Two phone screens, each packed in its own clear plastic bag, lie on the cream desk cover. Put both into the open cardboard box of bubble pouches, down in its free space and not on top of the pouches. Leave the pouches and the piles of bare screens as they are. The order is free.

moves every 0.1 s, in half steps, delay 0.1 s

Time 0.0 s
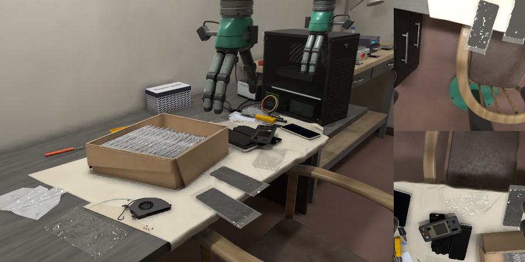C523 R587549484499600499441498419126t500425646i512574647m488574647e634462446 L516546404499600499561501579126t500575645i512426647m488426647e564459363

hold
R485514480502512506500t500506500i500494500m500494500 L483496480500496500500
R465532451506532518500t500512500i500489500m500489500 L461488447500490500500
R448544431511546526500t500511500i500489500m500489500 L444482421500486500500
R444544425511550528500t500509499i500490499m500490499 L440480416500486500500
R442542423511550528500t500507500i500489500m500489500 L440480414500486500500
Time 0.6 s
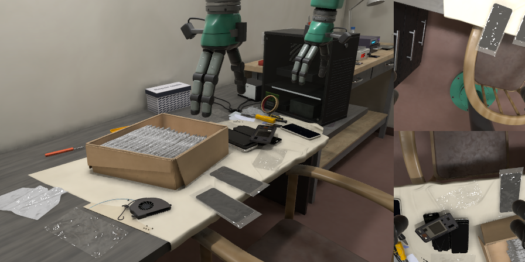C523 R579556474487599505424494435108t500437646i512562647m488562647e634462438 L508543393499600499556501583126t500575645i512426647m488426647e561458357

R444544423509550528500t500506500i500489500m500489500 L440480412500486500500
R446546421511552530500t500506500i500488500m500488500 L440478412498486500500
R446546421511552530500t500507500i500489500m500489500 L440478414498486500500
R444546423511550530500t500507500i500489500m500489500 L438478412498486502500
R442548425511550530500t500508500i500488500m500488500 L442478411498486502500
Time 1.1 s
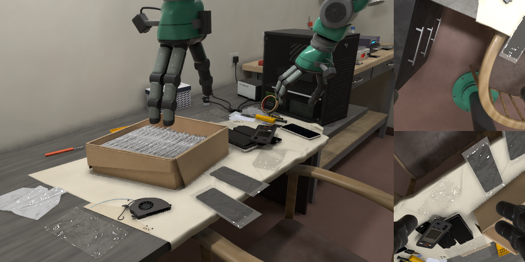C523 R562569453469591526406475477078t500448646i512543647m488543647e626470405 L491537368500600499544501590126t500575645i512426647m488426647e549458342

R440546426511550530500t500508500i500488500m500488500 L442480413498486502500
R440548426511550528500t500509500i500489500m500489500 L440482416500486502500
R440550426511550528500t500509500i500495500m500495500e460606359 L440484416500486500500
R442550427511550528500t500510500i500496500m500496500e469612377 L440482416498486500500
R446544429509546528500t500508500i500499500m500499500e477604401 L452482435498488500500
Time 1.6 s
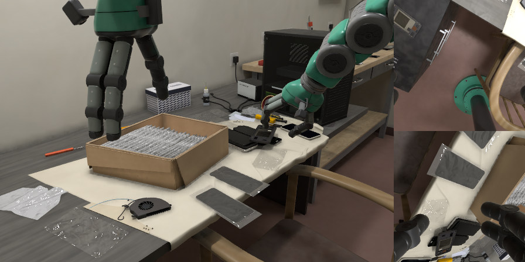C523 R548581437466581548411455511054t500460646i512531647m488531647e617489376 L477532348500600499533501594126t500575645i512426647m488426647e541460333

R452538435509542526500t500507499i500492499m500492499e482590426 L477492467
R458538441507538522500t500502500i500499500m500499500e479570453
R457538443507538522500t500503499i500498499m500498499e465550475 L500500502
R455538443505538522500t500503500i500503500m500503500e454538489
R455534447505536522500e446534501
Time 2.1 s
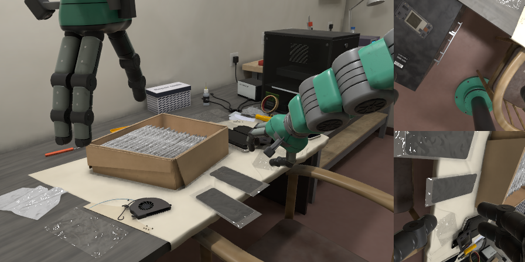C523 R535591420472568567434435538042t500469645i512527646m488527646e608513357 L472531341500600498529501596126t500575645i512426647m488426647e536462330

R459530457504532518500e448532511 L500500500
R465526465504528516500e448534519
R467524469504526514500e449536523
R469526471504524514500e447536523
R471530475502524514500e443540521
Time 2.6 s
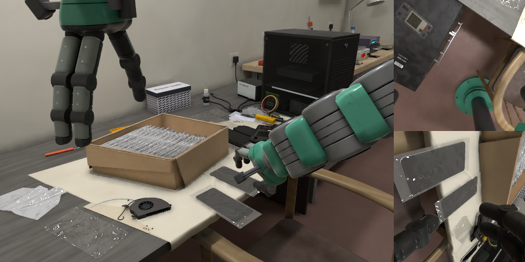C523 R527598411480562576453426548042t500470645i512529646m488529646e598520360 L472531341500600498529502596126t500575645i512426647m488426647e536462330

R473530481502524514500e442544517
R473532481504524514500e442548511
R476538483504526514500e442554503
R478548485504528516500e440562496
R480558493506528516500e440572492
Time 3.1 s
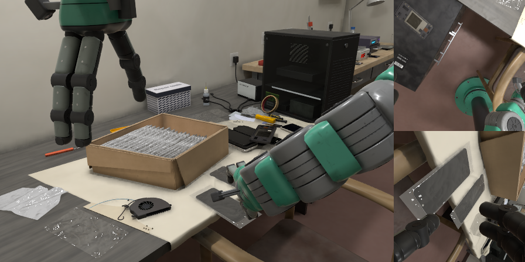C523 R520606407491557582474420553042t500470645i512529646m488529646e583532363 L472531341500600498529502596126t500575645i512426647m488426647e536462330

R480564495506530516500e442578487
R480576503506532518500e442584483
R486582510508530518500e448586481
R492558508506518512500e470560487
R496524502502506506500e490522494
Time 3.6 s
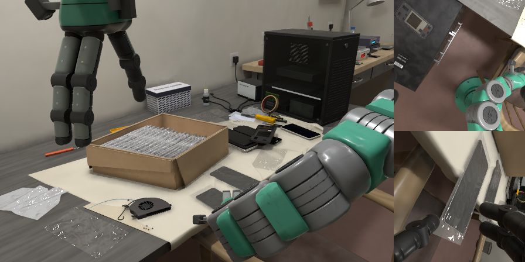C523 R516624408506551586501414552042t500470645i512529646m488529646e567553361 L472531341500600499529501596126t500575645i512426647m488426647e536462330

hold
R500498498 L500500500
hold
hold
R497512522t500505500i500495500m500495500e492498506 L500500500
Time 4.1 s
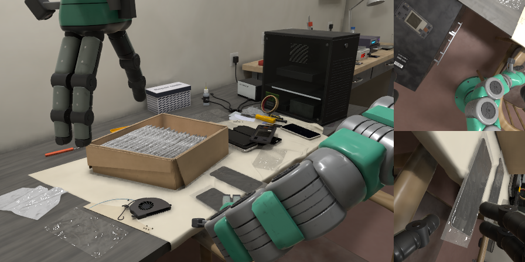C523 R516625407506551586502414551042t500470645i512529646m488529646e566556360 L472531341500600499529501596126t500575645i512426647m488426647e536462330

R493520542e486500514
R495520544t500505500i500495500m500495500e486502518
R497514534t500505500i500495500m500495500
R499512528t500505500i500495500m500495500
R503508522500500500500t500505500i500495500m500495500
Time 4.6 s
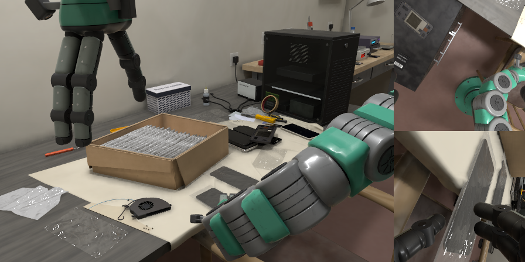C523 R515629416506551586502414551028t500477645i512522646m488522646e564556363 L472531341500600499530501596126t500575645i512426647m488426647e536462330

Rt500505500i500495500m500495500 L500500500
Rt500505500i500495500m500495500
R500500500t500505500i500495500m500495500
Rt500505500i500495500m500495500
Rt500505500i500495500m500495500
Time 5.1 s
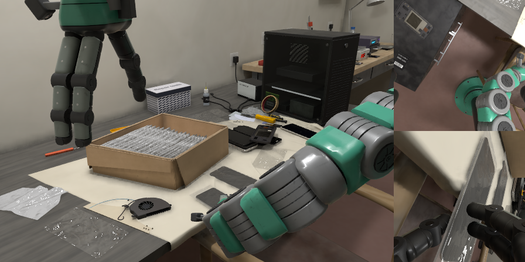C523 R515630418506551586502414551013t500485645i512515647m488515647e564556365 L472531341500600499529501596126t500575645i512426647m488426647e536462330

Rt500505500i500495500m500495500
Rt500501500i500499500m500499500
Rt500510495i500492496m500492496
Rt500520489i500484492m500484492
Rt500526484i500478489m500479489
Rt500524486
